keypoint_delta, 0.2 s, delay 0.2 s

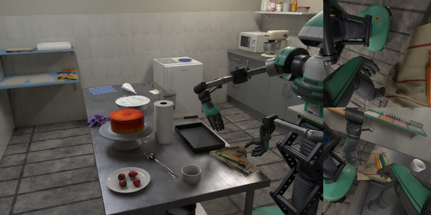R 308 621 1450, 32 93 15, 20 9 -98, 87, tips 15 -3 125, 21 100 126, 4 99 126, -13 99 122, -28 99 105. L 468 741 1356, -66 62 43, -68 -74 2, 46, tips 15 -17 124, 21 -77 125, 4 -78 125, -13 -77 121, -27 -79 109. Base. Camera 1594, 0 34 94, 100 1 0

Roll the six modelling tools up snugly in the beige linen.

R498498500507503466493497532t500517500i500481500m500481500r500481500l500487504 L509469489500509487500494509t500500500i500502500m500501500r500501500l500500500 B500500500
